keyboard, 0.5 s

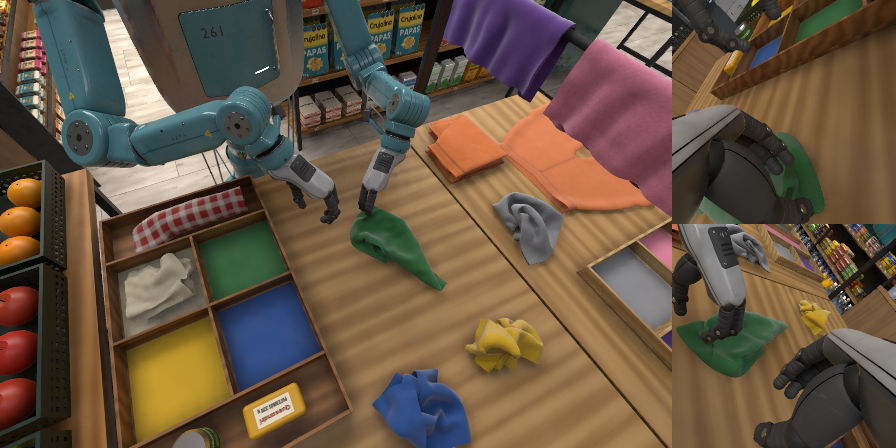R -23 497 349, 0 100 0, 90 0 -43, 38, tips 15 20 124, 21 73 126, 4 73 126. L 106 584 440, 0 100 0, 41 0 91, 37, tips 15 -21 124, 21 -73 125, 4 -73 125. Base. Camera 1379, 3 85 53, 100 -4 0

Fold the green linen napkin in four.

R> x1 L> a3 f22 s6 e5
